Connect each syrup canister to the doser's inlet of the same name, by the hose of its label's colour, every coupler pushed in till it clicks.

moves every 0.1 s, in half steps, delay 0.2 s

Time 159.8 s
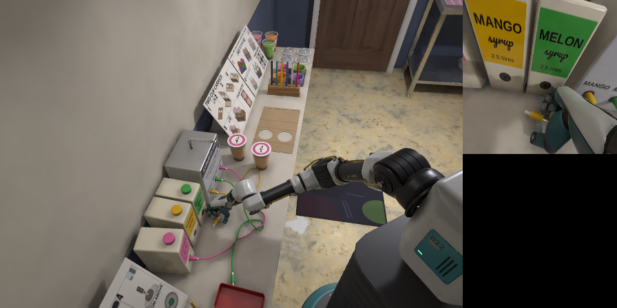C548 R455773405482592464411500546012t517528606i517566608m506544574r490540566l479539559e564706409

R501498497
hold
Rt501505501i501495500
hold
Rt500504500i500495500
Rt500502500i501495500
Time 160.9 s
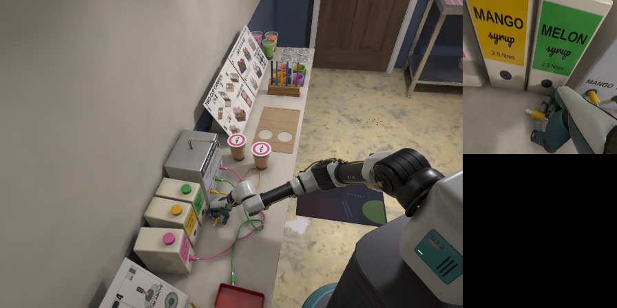C548 R455774405481592464411500546005t518532606i518559607m506544573r490540566l478539559e563707408

Rt502518491i503483491m500500497r500500497l501500498
Rm500500497l500500498
R501492497i502482490m500500497r500500497l500500498
R501484497t503517490m500500497r500500497l500500498
R504476498
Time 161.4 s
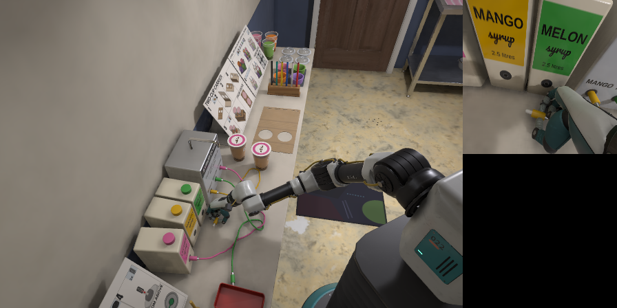C548 R455774405481592464411500547002t517534606i520558607m506544568r490540561l479539555e564706408

R508468498m500500497r500501497l500501498
R512462496
R515458494
R515466494m500501498r500501499l500501499
R512474496
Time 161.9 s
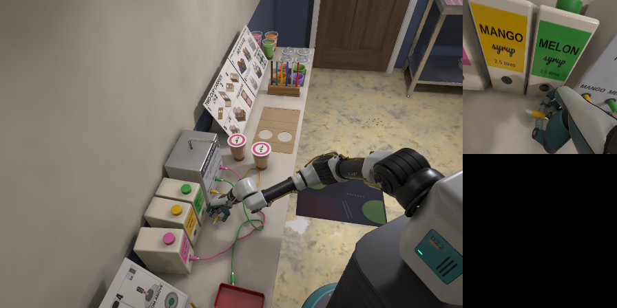C548 R456767405481592465412500547002t517534606i519558607m506544564r490541557l478540552e566701415

R505486497
Rr499501499l500501499
R501496497
R501496497
hold
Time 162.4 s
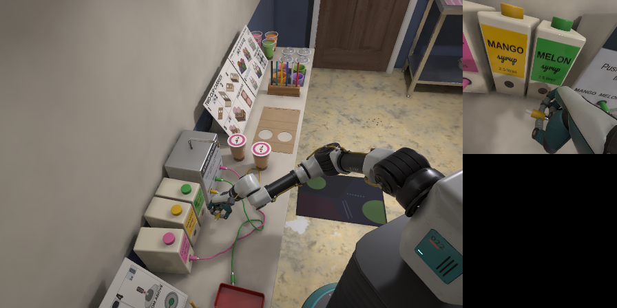C548 R458763404481592464411500547002t517534606i519558607m506545563r490542556l478542551e567698418

hold
R502496495500506500500
R500494491497512499500
R500494487495522498500
R499494482495530498500
R499492478495534498500
